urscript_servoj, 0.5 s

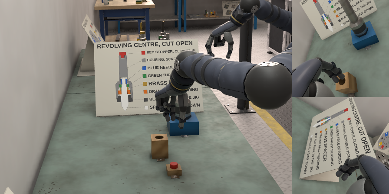R joints 70 60 -53 128 63 -90 53, 480 -219 218, -1 0 -100, 99 11 -1, 47, tips 15 16 124, 24 78 126, 6 78 125, -10 40 66, -21 39 59. L joints 92 89 -97 128 86 -49 3, 423 300 134, 0 -1 -100, -80 60 -1, 50, tips 15 -15 124, 23 -79 126, 6 -79 125, -10 -40 66, -21 -39 60. Torso joints 691. Base. Camera -118 1423 609, 47 -83 -31, -87 -49 -3
servoj([1.2170, 1.0398, -0.9258, 2.2364, 1.0992, -1.5774, 0.9327]) # right
rq_move(130) # right
set_thumb([0.015, 0.016, 0.124]) # right
set_index([0.024, 0.078, 0.126]) # right
set_middle([0.006, 0.078, 0.125]) # right
set_ring([-0.010, 0.040, 0.066]) # right
set_little([-0.021, 0.039, 0.059]) # right
servoj([1.6031, 1.5550, -1.6855, 2.2338, 1.4951, -0.8549, 0.0508]) # left
rq_move(123) # left
set_thumb([0.015, -0.015, 0.124]) # left
set_index([0.023, -0.079, 0.126]) # left
set_middle([0.006, -0.079, 0.125]) # left
set_ring([-0.010, -0.040, 0.066]) # left
set_little([-0.021, -0.039, 0.060]) # left
set_torso([0.691])
set_base([0.000, 0.000, 0.0000])

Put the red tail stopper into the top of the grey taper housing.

servoj([1.2221, 1.0381, -0.9239, 2.2345, 1.1033, -1.5818, 0.9314]) # right
rq_move(131) # right
servoj([1.5601, 1.7292, -1.8122, 2.2609, 1.2316, -0.7490, 0.2998]) # left
set_thumb([0.016, -0.014, 0.124]) # left
set_index([0.024, -0.079, 0.126]) # left
set_middle([0.006, -0.080, 0.125]) # left
set_little([-0.022, -0.039, 0.059]) # left
set_torso([0.689])
set_base([0.000, 0.000, 0.0003])
